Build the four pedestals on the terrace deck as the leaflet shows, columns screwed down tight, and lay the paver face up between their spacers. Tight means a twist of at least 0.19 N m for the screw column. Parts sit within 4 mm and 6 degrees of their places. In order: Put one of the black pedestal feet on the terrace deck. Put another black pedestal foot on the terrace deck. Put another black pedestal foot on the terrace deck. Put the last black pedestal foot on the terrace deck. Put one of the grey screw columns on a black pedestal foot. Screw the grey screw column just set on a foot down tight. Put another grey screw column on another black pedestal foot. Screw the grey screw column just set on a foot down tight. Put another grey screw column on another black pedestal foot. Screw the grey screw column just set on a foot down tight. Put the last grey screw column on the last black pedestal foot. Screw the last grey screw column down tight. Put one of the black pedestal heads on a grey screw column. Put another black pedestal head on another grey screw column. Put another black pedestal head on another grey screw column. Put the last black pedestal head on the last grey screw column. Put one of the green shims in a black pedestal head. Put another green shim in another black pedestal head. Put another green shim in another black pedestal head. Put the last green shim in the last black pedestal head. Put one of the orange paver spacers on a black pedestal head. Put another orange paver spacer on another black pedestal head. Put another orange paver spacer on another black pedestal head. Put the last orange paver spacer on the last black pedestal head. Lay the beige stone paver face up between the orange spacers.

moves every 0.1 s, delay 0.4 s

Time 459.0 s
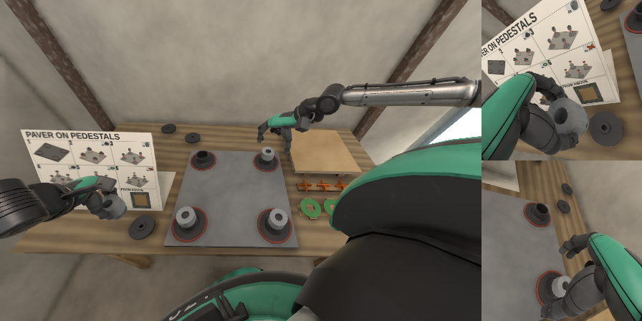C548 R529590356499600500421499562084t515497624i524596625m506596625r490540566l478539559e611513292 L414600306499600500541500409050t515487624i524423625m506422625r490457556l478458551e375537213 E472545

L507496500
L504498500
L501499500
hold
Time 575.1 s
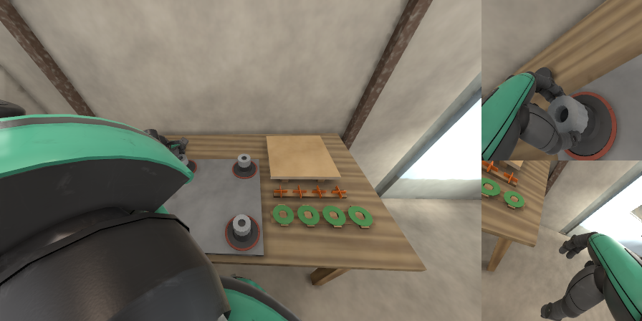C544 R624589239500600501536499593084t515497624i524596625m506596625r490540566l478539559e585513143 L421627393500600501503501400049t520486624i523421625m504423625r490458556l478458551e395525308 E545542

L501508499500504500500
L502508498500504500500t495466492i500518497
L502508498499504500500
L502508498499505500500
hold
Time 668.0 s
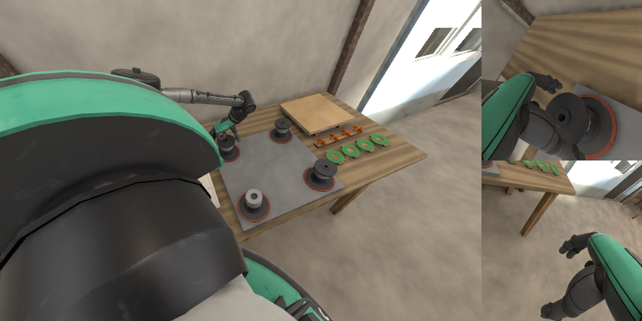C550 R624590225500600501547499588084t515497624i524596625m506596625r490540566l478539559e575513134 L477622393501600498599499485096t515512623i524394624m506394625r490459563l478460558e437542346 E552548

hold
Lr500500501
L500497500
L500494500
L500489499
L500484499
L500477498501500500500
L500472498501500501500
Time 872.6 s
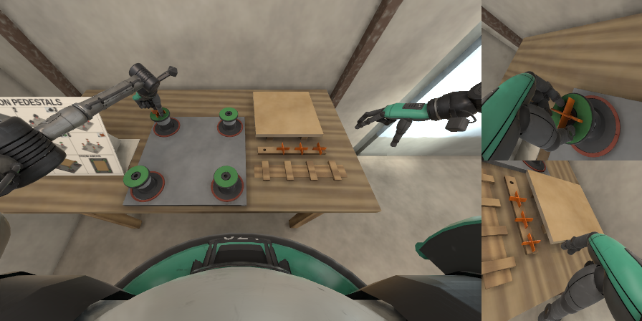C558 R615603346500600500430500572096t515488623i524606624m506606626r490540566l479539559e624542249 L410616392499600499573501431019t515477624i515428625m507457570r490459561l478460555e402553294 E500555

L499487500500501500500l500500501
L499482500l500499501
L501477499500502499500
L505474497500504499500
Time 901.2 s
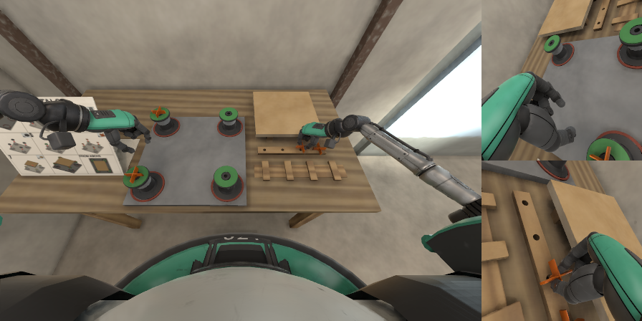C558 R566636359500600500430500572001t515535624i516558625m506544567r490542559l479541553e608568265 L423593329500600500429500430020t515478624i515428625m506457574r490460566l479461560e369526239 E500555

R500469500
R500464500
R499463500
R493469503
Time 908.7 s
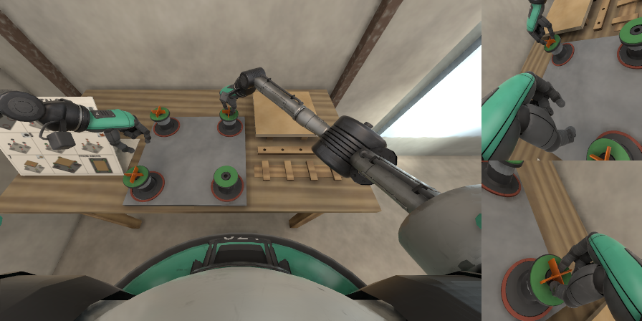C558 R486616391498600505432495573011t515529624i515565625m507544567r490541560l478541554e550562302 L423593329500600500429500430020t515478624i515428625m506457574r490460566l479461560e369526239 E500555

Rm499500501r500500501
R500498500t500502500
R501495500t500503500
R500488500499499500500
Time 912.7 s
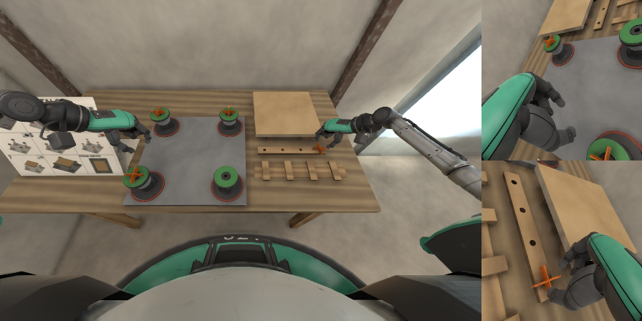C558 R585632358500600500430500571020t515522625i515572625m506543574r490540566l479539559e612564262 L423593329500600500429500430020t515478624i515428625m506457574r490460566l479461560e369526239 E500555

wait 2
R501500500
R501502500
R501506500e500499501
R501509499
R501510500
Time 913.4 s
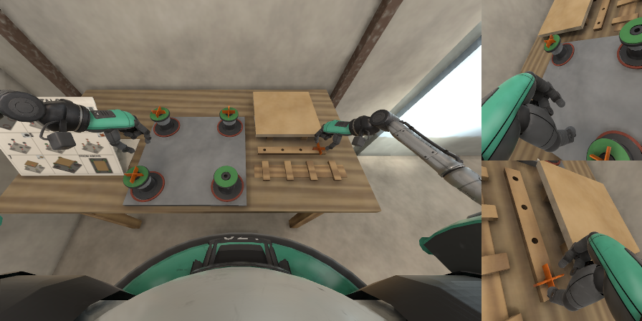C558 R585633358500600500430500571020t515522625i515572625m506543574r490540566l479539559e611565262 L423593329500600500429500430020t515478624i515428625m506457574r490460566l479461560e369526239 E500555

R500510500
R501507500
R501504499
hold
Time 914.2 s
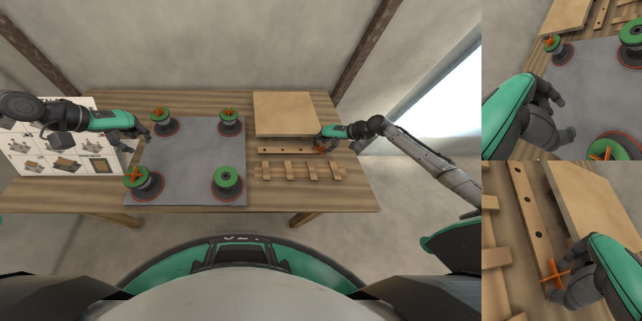C558 R586638358500600500430500571020t515522625i515572625m506543574r490540566l479539559e610566263 L423593329500600500429500430020t515478624i515428625m506457574r490460566l479461560e369526239 E500555

Rt500506500i500495500
Rt500505500i500495500
Rt500505500i500495500
Rt500505500i500495500
Rt499505500i500495500
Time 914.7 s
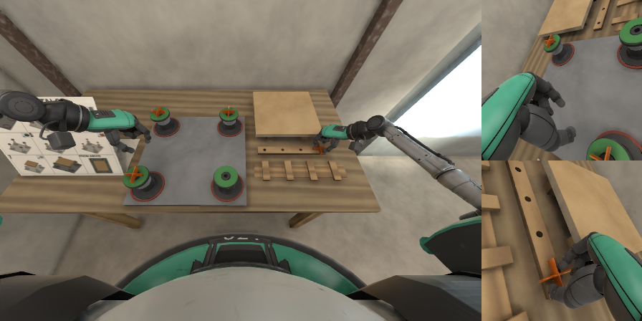C558 R586639358500600500430500571013t515527625i515568625m506543574r490540566l479539559e610566263 L423593329500600500429500430020t515478624i515428625m506457574r490460566l479461560e369526239 E500555

Rt499505500i500495500
Rt500506500i501494500
Rt500503499i500497499
R500500500t501506497i501493497m500500499r500500499l500500499
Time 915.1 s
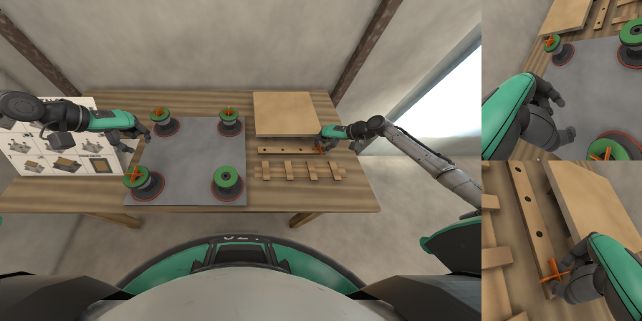C558 R586639358500600500430500571005t515533625i516562626m506543574r490540566l479539559e610566263 L423593329500600500429500430020t515478624i515428625m506457574r490460566l479461560e369526239 E500555

Ri501494498m501500497r500500497l500500498
Rt501507498i501494498l501500497
Rm500500497r500500497
Rt500506499m500500497r500500497l500501498
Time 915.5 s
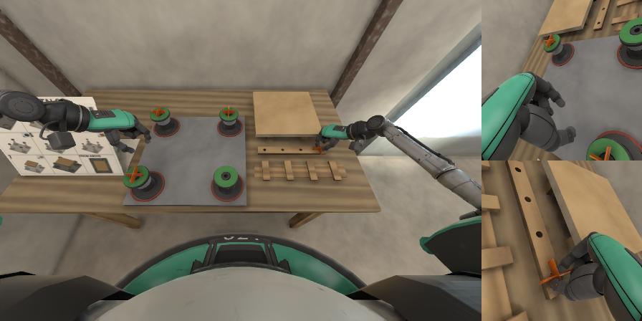C558 R586639358500600500430500571001t515536625i516560626m506543574r490540566l479539559e610566263 L423593329500600500429500430020t515478624i515428625m506457574r490460566l479461560e369526240 E500555

Rm500500497r500501498
hold
hold
Rm500501499r500501499l500501499
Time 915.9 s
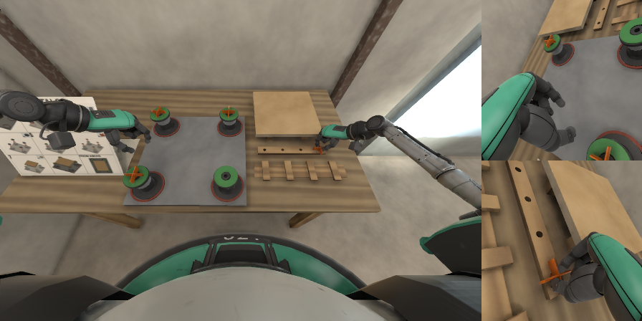C558 R586639358500600500430500571000t515536624i516559625m506543571r490540562l479539556e610566263 L423593329500600500429500430020t515478624i515428625m506457574r490460566l479461560e369526239 E500555

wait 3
R500499500
R500498500
R500496500
R500495500
R500495500
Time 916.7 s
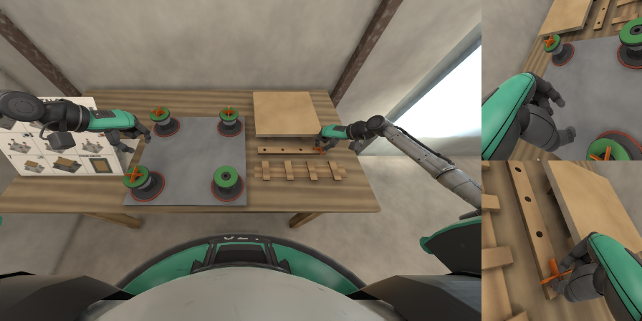C558 R586639358500600500430500571001t515536625i516559625m507544567r490542560l479541554e610566263 L423593329500600500429500430020t515478624i515428625m506457574r490460566l479461560e369526239 E500555

R500494500
R500494500
hold
hold
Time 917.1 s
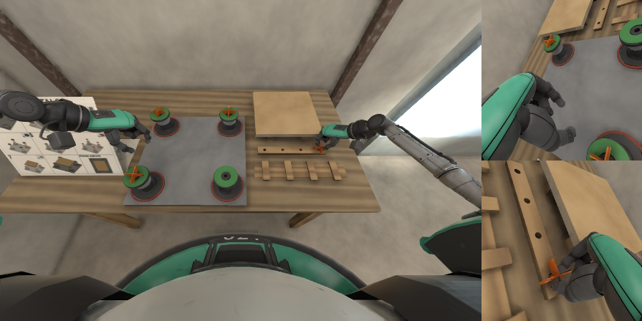C558 R586637358500600500430500571001t515536625i516559625m507544567r490542560l479541554e610566263 L423593329500600500429500430020t515478624i515428625m506457574r490460566l479461560e369526239 E500555

hold
R499497500
R499493500
R500487499
R500481499
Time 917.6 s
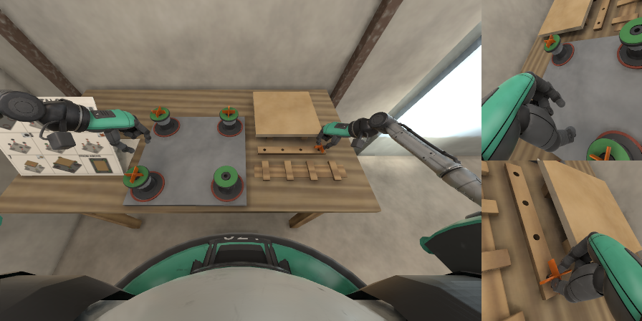C558 R586635358500600500430500571001t515536625i516559625m507544567r490542560l479541554e611565263 L423593329500600500429500430020t515478624i515428625m506457574r490460566l479461560e369526239 E500555

R501474499
R500469499
R500465500
R498464500
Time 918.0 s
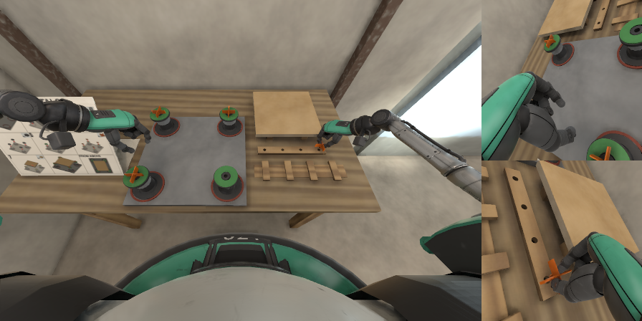C558 R586632358500600500430500571001t515536625i516559625m507544567r490542560l479541554e612564262 L423593329500600500429500430020t515478624i515428625m506457574r490460566l479461560e369526239 E500555

R493468498
R487474494
R479483491t502507498
R472491489
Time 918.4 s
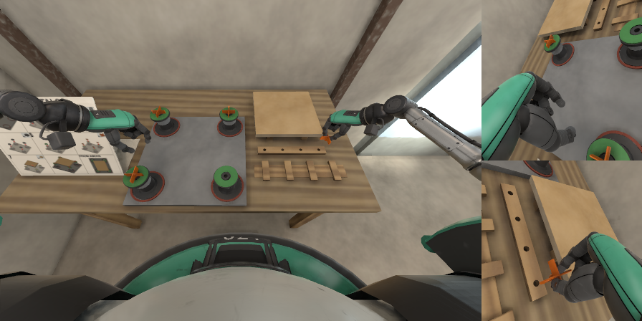C558 R586618358500600500430500571001t515536625i516559625m507544567r490542560l479541554e615559261 L423593329500600500429500430020t515478624i515428625m506457574r490460566l479461560e369526239 E500555

R467496486
R466498485
R465499484500501500500t501507498m500500499
R464499485t501506498r500500499l500500499e500500500
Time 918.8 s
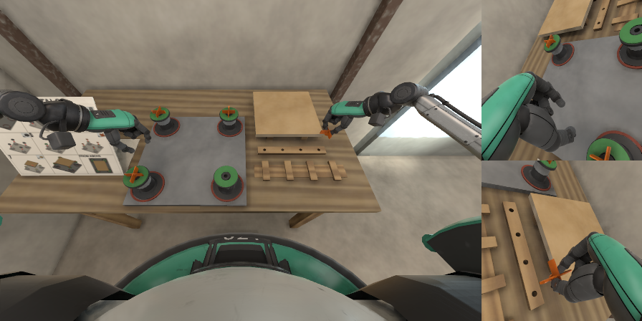C558 R579609355500600500430500571000t515536625i516559625m507544567r490542560l479541554e618555259 L423593329500600500429500430020t515478624i515428625m506457574r490460566l479461560e369526240 E500555

R463499485t501507498
R463498486500500501500t500506499
R464498485
R465499484
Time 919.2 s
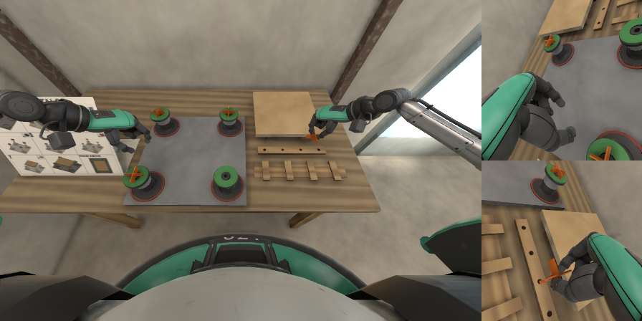C558 R564608349500600500431500572000t516536624i516559625m507544567r490542560l479541554e618554258 L423593329500600500429500430020t515478624i515428625m506457574r490460566l479461560e369526239 E500555

R464499483t501506498
R463500483
R464500484500501500500
R464499485
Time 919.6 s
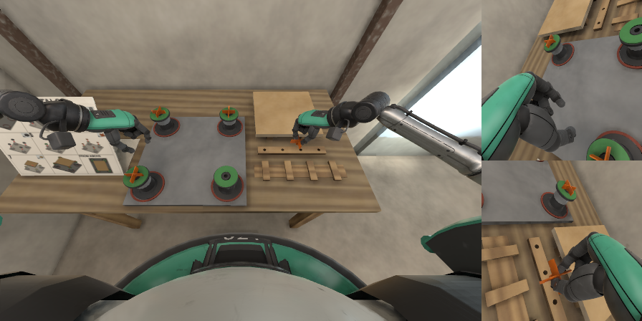C558 R548607343500600500431500572000t515536625i516559625m507544567r490542559l478541553e617556259 L423593329500600500429500430020t515478624i515428625m506457574r490460566l479461560e369526239 E500555

R464498485
R464498484
R464498483
R464498483
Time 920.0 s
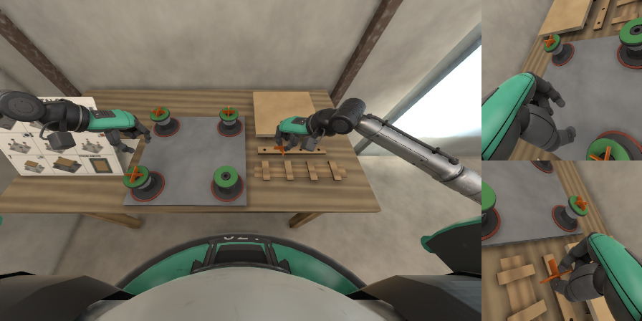C558 R533607336500600500431500573000t515536625i516559625m507544567r490542559l478541553e613562261 L423593329499600500429500430020t515478624i515428625m506457574r490460566l479461560e369526239 E500555

R463498484
R463499484500501500500
R463499485
R464498485
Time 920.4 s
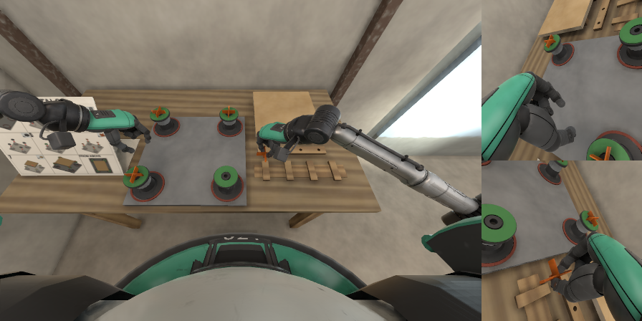C558 R517607329500600500431499573000t515536625i516559625m507544567r490542559l478541553e606569266 L423593329499600500429500430020t515478624i515428625m506457574r490460566l479461560e369526239 E500555

R464498485
R465499485e471511512
R471503487
R479507490
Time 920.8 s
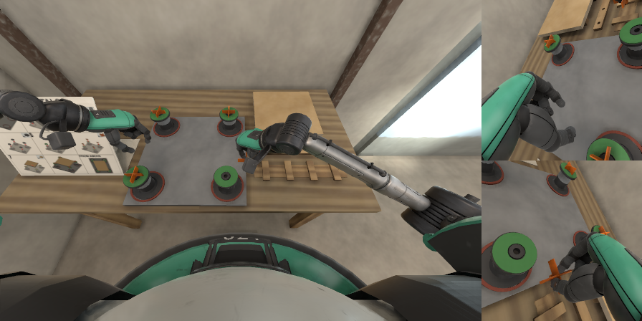C558 R501606323500600500432500574000t515536625i516559625m507544567r490542559l478541553e596577271 L423593329499600500429500430020t515478624i515428625m506457574r490460566l479461560e369526239 E500555

R489513494
R496516497
R500513499
R500509499
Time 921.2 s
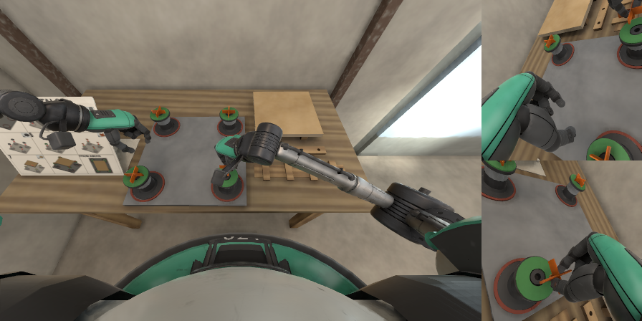C558 R488607317500600500432500573000t515536625i516559625m507544567r490542559l478541553e584582275 L423593329500600500429500430020t515478624i515428625m506457574r490460566l479461560e369526239 E500555

hold
R500501500
hold
hold
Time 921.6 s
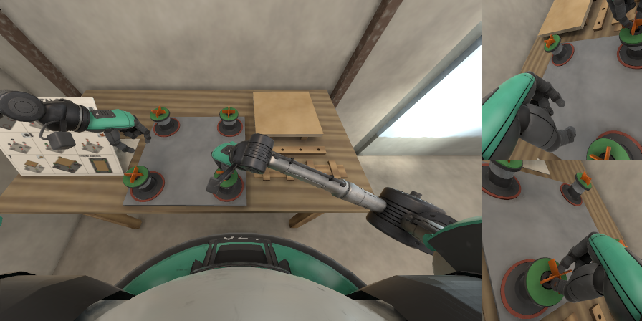C558 R486612316500600500432500573000t515536625i516559625m507544567r490542559l478541553e582584274 L423593329499600500429500430020t515478624i515428625m506457574r490460566l479461560e369526239 E500555

R501500499501500499500
hold
R500500498501500498500
R500500498501499498500
hold
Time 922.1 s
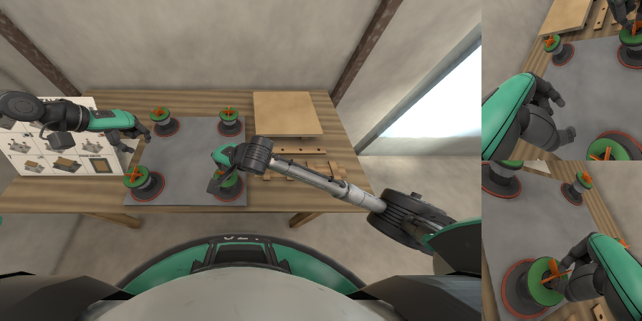C558 R486613316500600500432500573000t515536625i516559625m507544567r490542559l478541553e582584273 L423593329500600500429500430020t515478624i515428625m506457574r490460566l479461560e369526239 E500555

R501500500
hold
hold
hold
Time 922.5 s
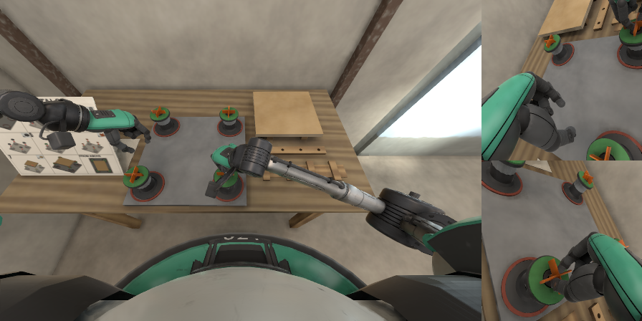C558 R486613315502600502432500573000t515536625i516559625m507544567r490542559l478541553e582585274 L423593329500600500429500430020t515478624i515428625m506457574r490460566l479461560e369526239 E500555

R500500500
R499501500
R499502500501500500500
R499502500
R500503500
R500503501
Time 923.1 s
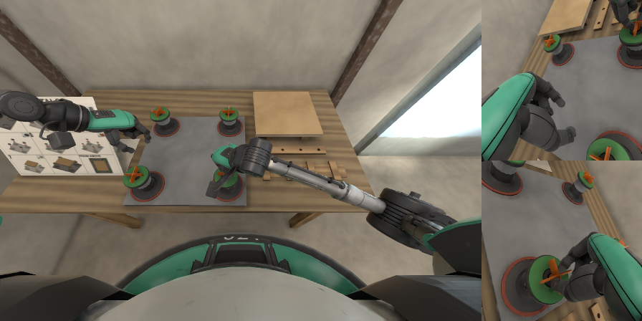C558 R486613315502600502431500573000t515536625i516559625m507544567r490542559l478541553e582584274 L423593329500600500429500430020t515478624i515428625m506457574r490460566l479461560e369526239 E500555

R500503501
R500502500
R500503500
R500503500
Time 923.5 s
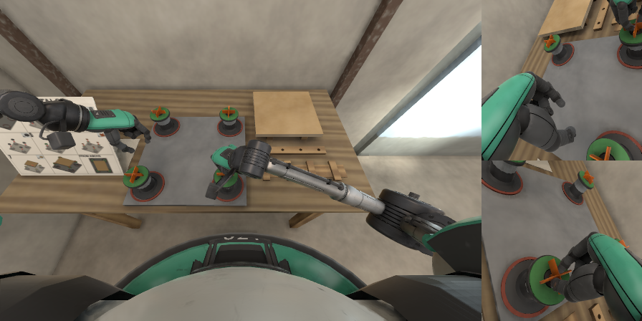C558 R486615315502600503431500573000t515536625i516559625m507544567r490542559l478541553e582585273 L423593329500600500429500430020t515478624i515428625m506457574r490460566l479461560e369526239 E500555

R501503500
hold
Rt501507498
Rt501508498i501494499
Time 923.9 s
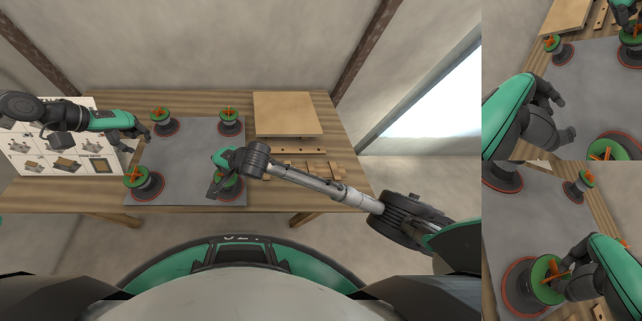C558 R486616315502600503431500573000t515536625i516559625m507544567r490542559l478541553e582585273 L423593329500600500429500430020t515478624i515428625m506457574r490460566l479461560e369526239 E500555

Rt501509497i501492498m500500499r500500499l500500499
Rt501510497i501491498m500500498r500501498
Rt501511496i501490497m500500497l500501498
Rt501512496i502489496r500501498
Rt501509497i501492497
Rt500503499i500497499m500500501r500500501l500499501
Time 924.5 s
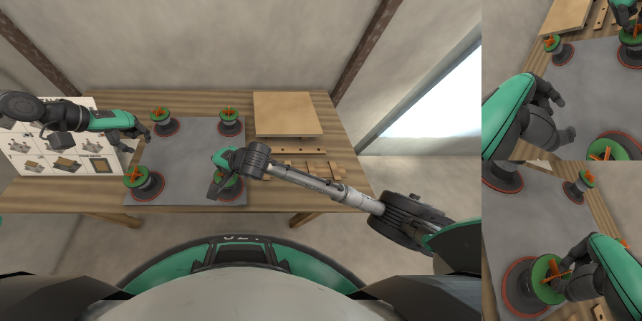C558 R486616315502600503431499573000t516537624i516558625m507544566r490542558l478541553e582585273 L423593329500600500429500430020t515478624i515428625m506457574r490460566l479461560e369526240 E500555

R501501500t500499500i500501500
Rt500499500i500502500
Rt500498500i500502500
Rt500497500i499503500
R500501500t500494500i499506500m500500502r500499501l500500501
Rt500489500i499512500m500498504r500498503l501499504
Rt500490500i500512500m500498504r500499503
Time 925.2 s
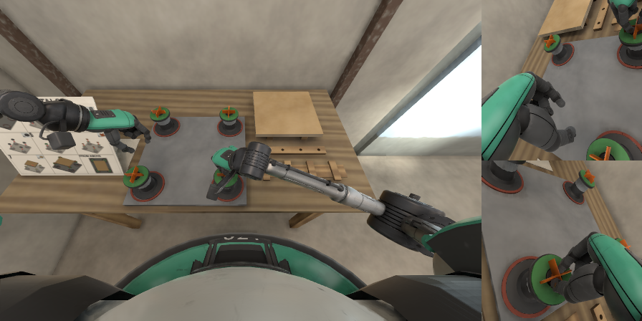C558 R486616315502600503431499573001t515536624i516559625m507544565r490543558l478541552e582585273 L423593329500600500429500430020t515478624i515428625m506457574r490460566l479461560e369526240 E500555

Ri500506500m500498504l500500503
Rm499501505r500500502l500500502
Ri500498500m499501505r500500502
Rm500501503r500500502l500500502
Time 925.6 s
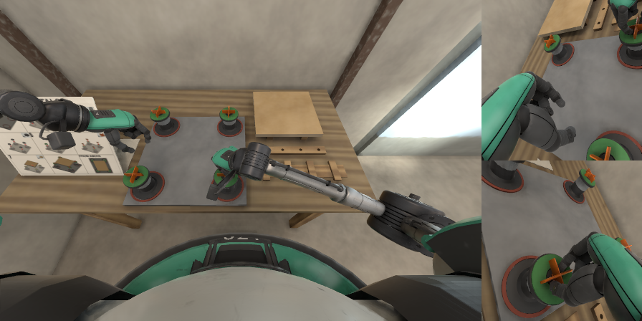C558 R486617315502600503431499573010t515530624i515566625m507544567r490542559l478540554e582585273 L423593329500600500429500430020t515478624i515428625m506457574r490460566l479461560e369526239 E500555

R500499500r500499504l500499502
hold
hold
hold
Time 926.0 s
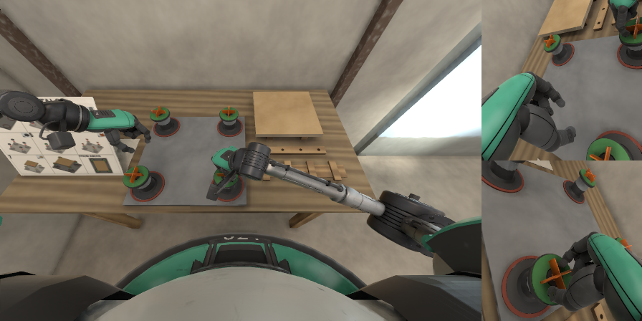C558 R486616315502600503431499573020t515523624i515572625m506543573r490541562l478540557e582585273 L423593329500600500429500430020t515478624i515428625m506457574r490460566l479461560e369526239 E500555

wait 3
R500497500 L500500500500499500500
R501494500 L501499501500498500500
R500487499 L502499502500496500500
R500482499499501501500 L503498504500494500500
R500475500 L505498505500491499500
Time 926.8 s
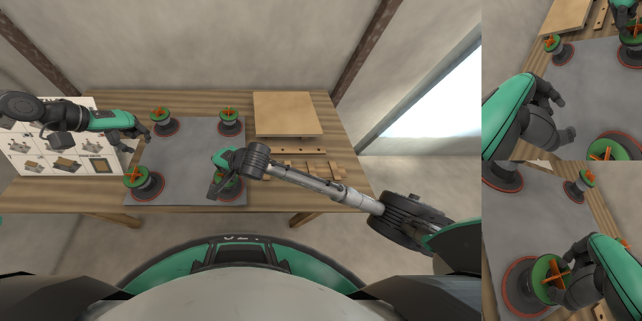C558 R486616315502600503431499573020t515523624i515571625m507543574r490540566l478539559e582585273 L423593329500600500429500430020t515478624i515428625m506457574r490460566l479461560e369526239 E500555

R500470502499501501500 L506498506500489500500
R502469504498503501500e496492513 L507498506500487500500
R505472506498505501500 L508498507500485500500
R509480508499509501500 L509497507500484500500
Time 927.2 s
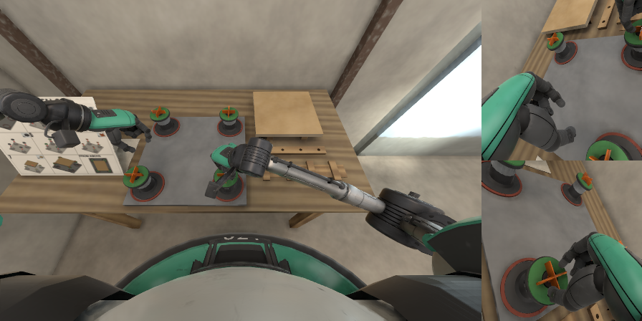C558 R486611315502600502432499573020t515523624i515571625m507543574r490540566l478539559e582584274 L423593329500600500433500426020t515478624i515428625m506457574r490460566l479461560e369526240 E500555

R513489510500513500500 L509497508500484500500
R516494512500516500500 L508497508501484500500
R516497514500517500500 L508497508501484500500
R517498514500517500500 L508498508500484501500
